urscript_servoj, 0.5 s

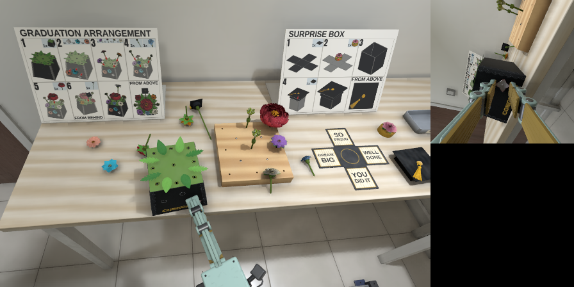R joints 48 95 37 71 99 127, 879 -461 52, 47 87 -13, 8 -18 -98, 33. Torso joints 244. Base. Camera 694 -628 671, 50 34 -80, 63 -78 6
servoj([0.8312, 1.6496, 0.6532, 1.2467, 1.7309, 2.2079])
rq_move(207)
set_torso([0.244])
set_base([0.000, 0.000, 0.0000])

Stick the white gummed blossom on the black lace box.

servoj([0.8282, 1.6473, 0.6622, 1.2472, 1.7265, 2.2025])
rq_move(225)
set_base([0.000, 0.000, 0.0004])
